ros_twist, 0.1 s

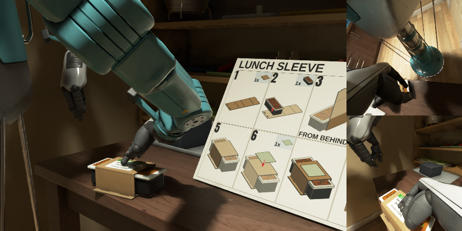R 309 143 62, -61 21 -76, 32 95 1, 0, tips 21 44 80, 18 44 123, 6 44 74. L 220 238 154, 15 35 -92, 19 91 38, 6, tips 15 -31 125, 16 -61 125, 6 -44 74. Base. Camera 237 -647 310, 21 96 -19, 98 -22 -1

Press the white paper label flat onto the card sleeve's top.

right_twist: {linear: {x: 0.000, y: 0.000, z: 0.047}, angular: {x: 0.00, y: 0.00, z: 0.00}}
right_gripper: {position: 0.000}
right_thumb: {thumb_x: 0.000, thumb_y: 0.000, thumb_z: 0.000}
right_index: {index_x: 0.000, index_y: 0.000, index_z: 0.000}
right_middle: {middle_x: 0.000, middle_y: 0.000, middle_z: 0.000}
left_twist: {linear: {x: 0.000, y: 0.000, z: 0.000}, angular: {x: 0.00, y: 0.00, z: 0.00}}
left_gripper: {position: 0.006}
left_thumb: {thumb_x: 0.000, thumb_y: 0.000, thumb_z: 0.000}
left_index: {index_x: 0.000, index_y: 0.000, index_z: 0.000}
left_middle: {middle_x: 0.000, middle_y: 0.000, middle_z: 0.000}
cmd_vel: {linear: {x: 0.000, y: 0.000}, angular: {z: 0.00}}
